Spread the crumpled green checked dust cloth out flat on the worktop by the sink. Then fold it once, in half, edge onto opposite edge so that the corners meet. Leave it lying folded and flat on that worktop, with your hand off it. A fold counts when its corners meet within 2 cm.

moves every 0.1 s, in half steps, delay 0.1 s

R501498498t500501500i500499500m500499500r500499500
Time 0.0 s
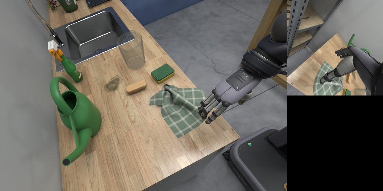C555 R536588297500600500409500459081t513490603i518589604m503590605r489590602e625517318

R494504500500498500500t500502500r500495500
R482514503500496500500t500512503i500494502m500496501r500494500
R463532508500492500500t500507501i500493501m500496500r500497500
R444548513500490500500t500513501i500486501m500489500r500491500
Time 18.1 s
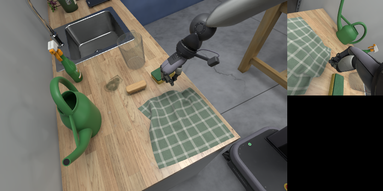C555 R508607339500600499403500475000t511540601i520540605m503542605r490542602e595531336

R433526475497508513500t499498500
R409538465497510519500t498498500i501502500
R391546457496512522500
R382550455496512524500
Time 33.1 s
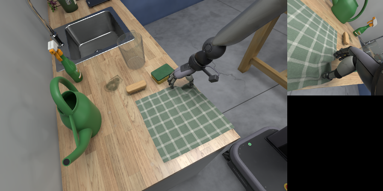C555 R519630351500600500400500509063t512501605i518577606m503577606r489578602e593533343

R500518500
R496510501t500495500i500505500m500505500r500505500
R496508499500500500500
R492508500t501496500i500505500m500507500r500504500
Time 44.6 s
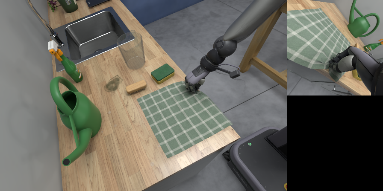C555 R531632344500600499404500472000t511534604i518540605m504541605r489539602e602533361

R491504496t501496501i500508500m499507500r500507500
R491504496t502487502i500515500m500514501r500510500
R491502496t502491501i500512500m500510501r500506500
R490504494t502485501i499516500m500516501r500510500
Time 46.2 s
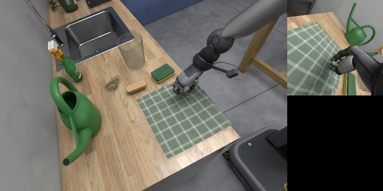C555 R519616330500600500406500465020t513525603i517554605m503561605r489557602e598528333

R435482383500484500500t500501501i500497500m500491500r500495500
R434496381500486500500t500501501i501498501m500490500r500495500
R434506381500488500500i500496500m500495500r500495500
R437510384500490500500t500503500i500495500m500495500r500495500e459566426
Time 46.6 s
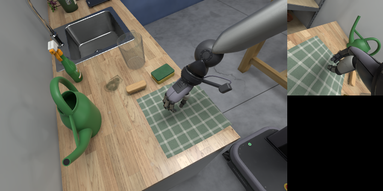C555 R508614312500600500410500457012t513527604i518551605m503552605r489551602e592535320

R443512391498490501500t500503500i500495500m500495500r500495500e463570433
R454510409499492502500t500503500i500495500m500495500r500495500e469562448
R467508430499494502500t500504500i500495500m500494500r500495500
R480504458t499504500i500496500m500495500r500496500
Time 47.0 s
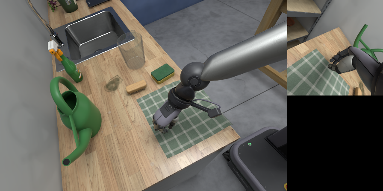C555 R499616296500600500412500452003t513530604i518545606m503547605r489545602e587546311

Rt499504501m500495500
Rt500504500
Rt500503499i500497499m500498499
Rt501511496i499493497m500497498
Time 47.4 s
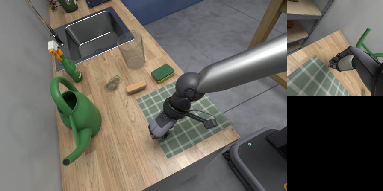C555 R497616292500600500412500452000t512534605i518542606m503542605r489542602e586548310

Rt502515494i499490496m501496498
Rt501509497i499494498m500498499
Rt501503499i500497499m500499500
hold
R504496499i500497499
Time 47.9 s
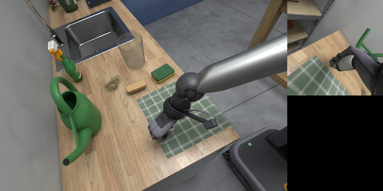C555 R497616292500600500412500452000t512535604i518542605m503541605r489542602e586547310

Rt501503499i500499500
hold
R502496499
Ri500497499
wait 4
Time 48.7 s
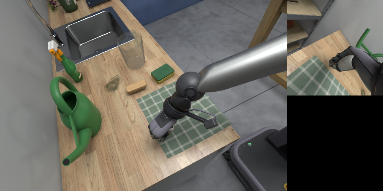C555 R497616292500600500412500452000t512535604i518542606m503541605r489542602e586547310

Rt501504499i499497499
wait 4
Rt500503499i500498499
hold
hold
Rt501503499
Rt501503499m501500500
Rt501503499
hold
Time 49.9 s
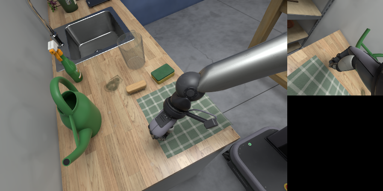C555 R497616292500600500412500452000t512534605i518540605m504541605r489542602e586547310

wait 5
Ri500501500
hold
hold
hold
Rt500503498
hold
Rt500504498
R504506499
R504522499
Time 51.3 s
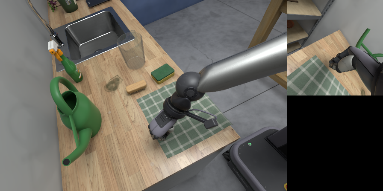C555 R497616292500600500412500452000t512533604i518540605m504541605r489542602e586547310

R504540499
R502556499
R502560499
R502550499
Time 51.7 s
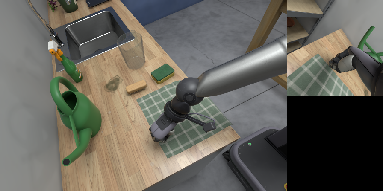C555 R497624292500600500413500452000t512533604i518540605m504541605r489542602e584550311

R504538499
R504530499
R504526499
R502524499
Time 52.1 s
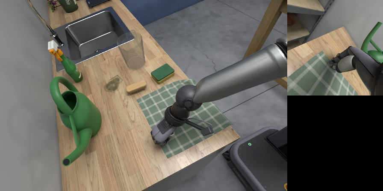C555 R497630292500600500412500452000t512533604i518540605m504541605r489542602e582552311

R499520496
R493512489
R485504477
R476502465t502515494i499492496m500496498r500496500
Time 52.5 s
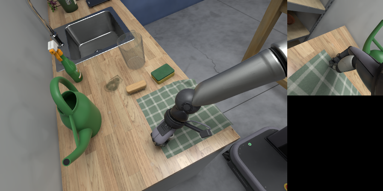C555 R496632291500600500412499452000t512533604i518540605m504540605r489542602e581555311

R469502455t504527486i498485492m500492496
R463502448t506533480i497481489m500490494
R465500449
R471500456t506529483m501491495
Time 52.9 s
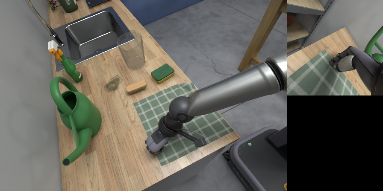C555 R490632284500600500412500452000t511539602i517537604m504540604r489538602e579564307

R481492468
R490474480
R500452500500496500500t506526485i498485491m501492495
R513430524500488500500t504514493i499493496m501497497r500504500
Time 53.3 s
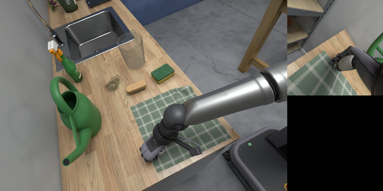C555 R487630280500600500413500451000t511540602i518537604m503540605r489538602e578568307

R527426553500480500500t502497501i500508502m500505500r500507500
R541442582500468500500t501489502i501510502m499508501r500510500e516410550
R552460600500460500500t501487502i501513502m500508501r500509500e515414571
R557474611500456500500i501508501r500507500e510426584
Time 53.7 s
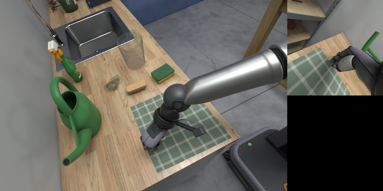C555 R492620291500600500420500439003t511533604i518548606m503548606r489548602e580555314

R560480612500454500500t501492501i500506500m500505500r500506500
R560482614500452500500
R560484614500452500500t501496500i499503499m500504499r500504500
R560484614500452500500
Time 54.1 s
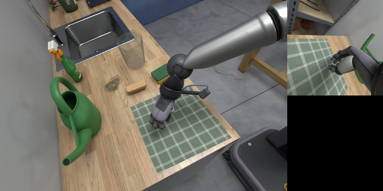C555 R501617310499600500438500421016t512525604i518553606m503553605r489554602e582546329

R558484615500452500500t500496500i500504500m500504500r500504500
R559486617499452498500i500503500
R558486615499454498500t500496500i500504500m500503500r500504500
R555486611499456498500i500502500m500502500e512502567
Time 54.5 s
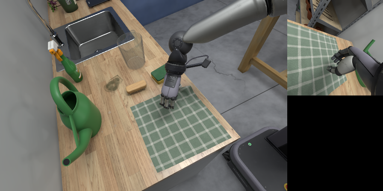C555 R510615328500600500461499408023t512521604i518557605m503557605r489558602e585544343

R550486600500460500500i500502500m500502500
R540488580502468499500
R530492556502478499500t500499500m500501500
hold
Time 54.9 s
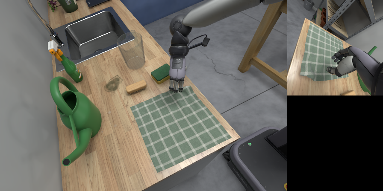C555 R516614342500600500479500402027t512520604i518559605m503559605r489560602e586544351

hold
hold
hold
R510506506500494500500
R518516512500488500500
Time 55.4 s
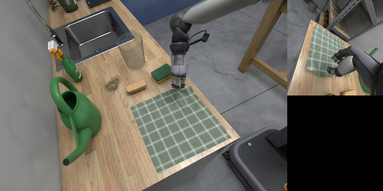C555 R517614344500600500481500402027t512519604i518559605m503559605r489560602e586544352

R530534519500478500500
R537550523500474500500
R532562520500476500500
R522564513
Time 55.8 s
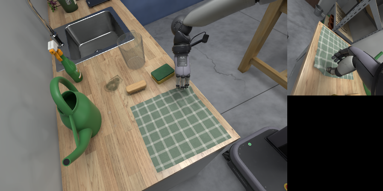C555 R522621347500600500493500400027t512519604i518559605m503559605r489560602e586546355

R512556505
R507544502
R504534501
R502528499
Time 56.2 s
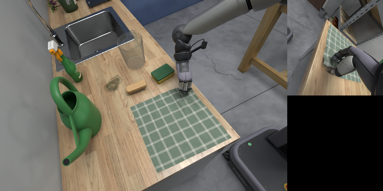C555 R523629348500600500496500400027t512519604i518559605m503559605r489560602e584550357

R502524499
R501522498
hold
hold
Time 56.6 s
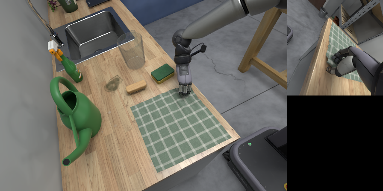C555 R523632348500600500496500400027t512519604i518559605m503559605r489560602e583552357

R502506499
Rt501504500i500497500m500497500r500496500
Ri500496500m500496500r500495500
Rt500505500m500496500r500495500
Rt500504500i500496500m500496500r500495500
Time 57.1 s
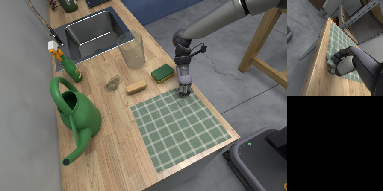C555 R523632348500600499496499400022t512521604i518556605m503556605r489556602e583552357

Rt500505500i500496500m500496500r500495500
Ri500496500m500496500r500495500
Rt500505500i500496500m500496500r500495500
Rt500506499i500496500m500496500r500495500
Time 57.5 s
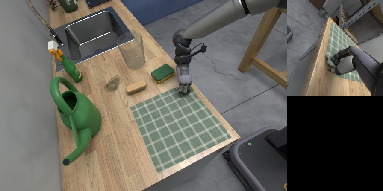C555 R523632348500600500496500400016t512523605i517551605m503551605r489550602e583552357

Rt500507499i500496500m500496500r500495500
Ri500496500m500495500r500494500
Rt500506500i500496500m500495500r500494500
Rt500504500i500496500m500496500r500494500
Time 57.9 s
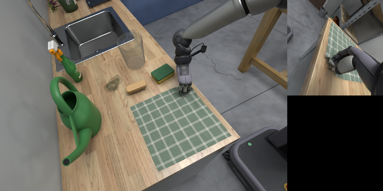C555 R523632348500600500496500400005t512529604i517546605m503546605r489543602e583552357

Rt500504500i500496500m500496500
Rt500505500i500496500m500495500
Rt500505500i500496499m500495500
Rt500507500i500495499
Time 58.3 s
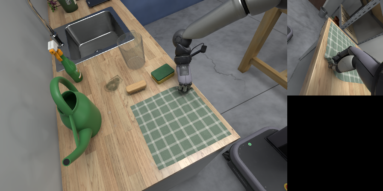C555 R523632348500600500496500400000t512531605i518543606m503541605r489539602e583552357

Rt501511497i499494498m500497499
Rt503525489i498486494m501493496
Rt505537479i497478488m502488493
Rt506539477i497477488m502487493
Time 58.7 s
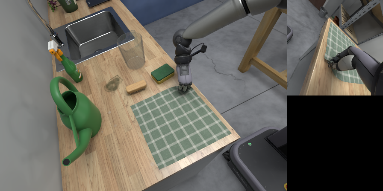C555 R523632348499600500496500400000t513532605i519542605m503540606r489538602e583552357

R501506498
R501494496
R500482492
R501464489e507480488
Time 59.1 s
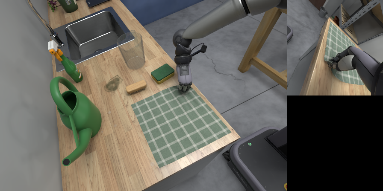C555 R523632348500600500496500400000t512533605i518541605m503539605r489538602e584551357

R502450485
R502442485
R502444485
R501460489
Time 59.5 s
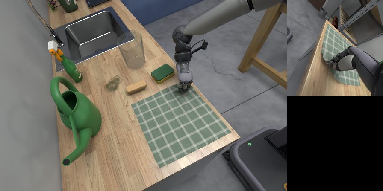C555 R523625346500600500496500400000t512533605i518541605m503539606r489538602e585547355

hold
R501490498
hold
hold
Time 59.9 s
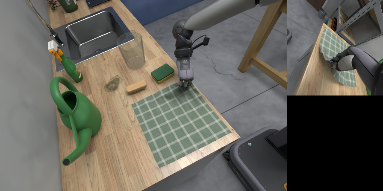C555 R523621345500600500496500400000t512533605i518541605m503539606r489538602e586546354

hold
hold
hold
hold
R501500498
Ri497478488
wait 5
R504504501506500500500
R505512505513500501500
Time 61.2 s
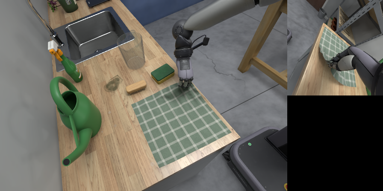C555 R523621345500600500496500400000t512533605i518541605m503539606r489538602e586546354

R506520509518500499500
R507524511523500500500
R507526511525500499500
R505526511527500499500
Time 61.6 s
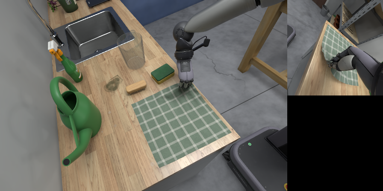C555 R524624347500600510496510401000t512533605i518541605m503539606r489538602e586545351

R506526509522500498500
R504522507516500500500
R504520501508500500500
R503516497500500500500
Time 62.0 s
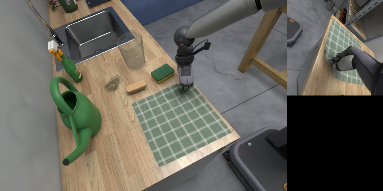C555 R524628349501598521497521402000t512533605i518541605m503539606r489538602e584545348

R502514493496500501500
R502510493494500502500
R502508493492500500500
R503506495492500500500
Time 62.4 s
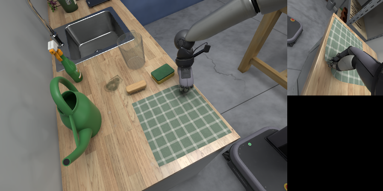C555 R524631348500598519497519402000t512533605i518541605m503539606r489538602e584546349

R501504496490500501500
R501502498492500500500
R501500498492500500500
R501500498492500500500
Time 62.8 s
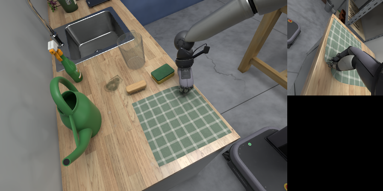C555 R524632347501599514497514401000t512533605i518541605m503539606r489538602e584547351

R501500498492500500500
R502502499492500500500
R502502499492500500500
R502502499490500501500
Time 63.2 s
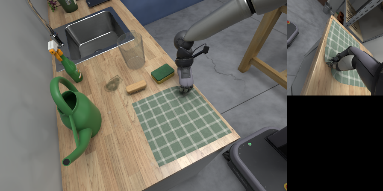C555 R524632347500600510497510401000t512533605i518541605m503539606r489538602e584549353

R502502499490500501500
R501502498492500500500
R501502498492500500500
R501504498492500500500
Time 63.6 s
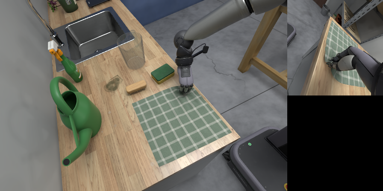C555 R524632347500600505497505400000t512533605i518541605m503539605r489538602e584550355

R501504498492500500500
R502504499492500500500
R502504499494500500500
R502504499494500500500
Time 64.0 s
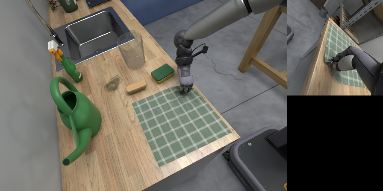C555 R524632347500600500497500400000t512533605i518541605m503539605r489538602e584551357

R502506499494500500500
R502506499494500500500t505537478m502489493
Rt504529485i498485492m501494495r500502500
R502506499t502514494i499495497m501500498r500505500
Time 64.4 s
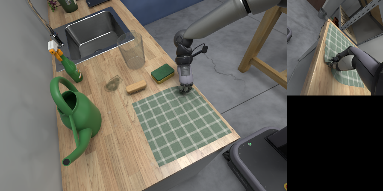C555 R524632347499600497497497400000t512533605i518541605m503539605r489538602e584552358

R501506502t501496499i500508500m500511501r500511500
Rt501499500i500504500m501506500r500506500
R501506502t501491500i500511500m501514500r500511500
R503504503t500493500i500508500m501509500r500504500
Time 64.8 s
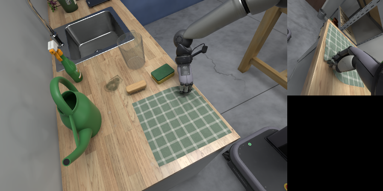C555 R524632347500600496497496400001t512533604i518546605m503546605r489547602e584552358

Rt500485500i499513499m500511500r501508500
R502504506t500487501m499504501r500504500
R502504506t500483500i499512499m499507500r500508500
R502504506t500483500i500505501m500508500r500507500
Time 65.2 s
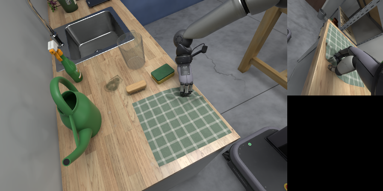C555 R524632348500600496497496400021t513524603i517559604m503557605r489555602e584552359

R502504506t500484500i501502501m500509500r500506500
R502504506t500485500i501501501r500506500
R502504506
R502504506m500500501
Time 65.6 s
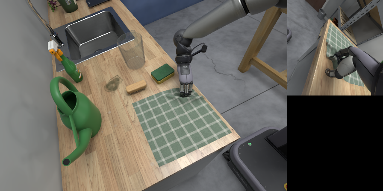C555 R524632348500600496497496400043t513509603i518564605m503565605r489563602e584552359

Rt500496501m500499500
Rt500499501
Rt500500501m500499500
Rt500501501
